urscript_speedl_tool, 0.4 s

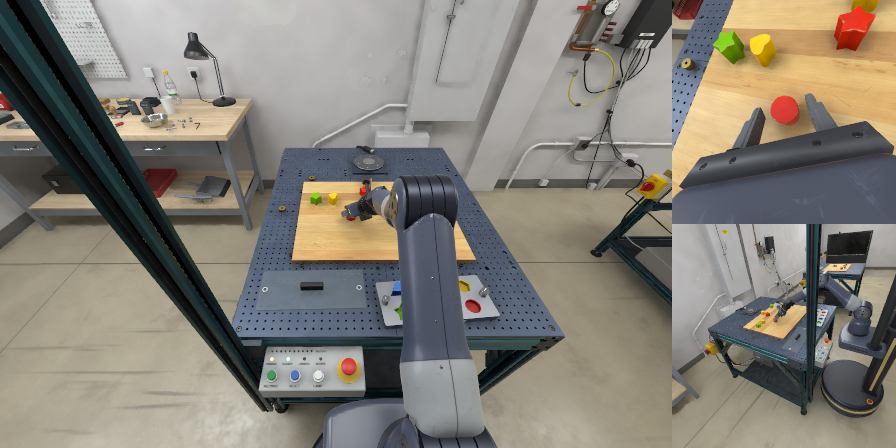R 60 632 749, -33 71 62, 89 1 46, 60. Base. Head 0 43. Camera 691, 0 68 73, 100 0 0

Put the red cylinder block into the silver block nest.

speedl(in_tool([-0.001, 0.000, 0.009, 0.00, 0.00, 0.00]), a=5)
rq_move(208)
set_base([0.000, 0.000, 0.000])
set_head([0.00, 0.00])
